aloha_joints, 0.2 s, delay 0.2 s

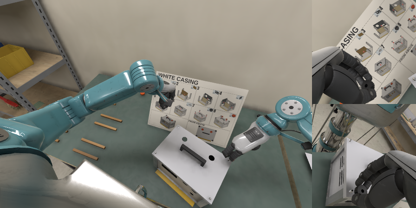R joints 61 28 -66 81 99 -92 -87, 402 -115 1030, 0 0 -100, -71 70 0, 16, tips 15 31 124, 23 60 125, 6 64 125. L joints 39 39 -40 123 31 -92 44, 454 183 1093, 0 0 -100, -99 12 0, 16, tips 16 -32 124, 23 -63 125, 6 -64 124. Torso joints 459. Base. Head 28 48. Camera 97 37 1515, 59 32 -74, 47 -88 0
[0.674, 0.674, -0.692, 2.146, 0.549, -1.602, 0.768, 0.16, 0.016, -0.032, 0.124, 0.023, -0.063, 0.125, 0.006, -0.064, 0.124, 1.059, 0.495, -1.150, 1.418, 1.723, -1.605, -1.525, 0.17, 0.015, 0.031, 0.124, 0.023, 0.060, 0.125, 0.006, 0.064, 0.125, 0.459, 0.000, 0.000, 0.000, 0.492, 0.831]

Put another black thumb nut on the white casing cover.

[0.648, 0.564, -0.781, 2.115, 0.378, -1.652, 0.888, 0.01, 0.016, -0.050, 0.118, 0.023, -0.055, 0.123, 0.006, -0.053, 0.120, 1.106, 0.404, -1.199, 1.321, 1.720, -1.755, -1.772, 0.01, 0.016, 0.041, 0.122, 0.022, 0.055, 0.123, 0.006, 0.059, 0.123, 0.459, 0.000, 0.000, 0.000, 0.491, 0.831]
